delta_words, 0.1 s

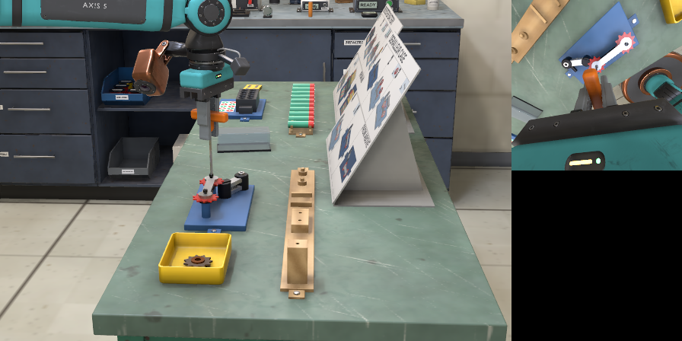R -92 409 1403, 0 100 -1, -49 0 -87, 16. Camera 556, 0 33 94, 100 1 0

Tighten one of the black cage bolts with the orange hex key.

R down 3 close 16
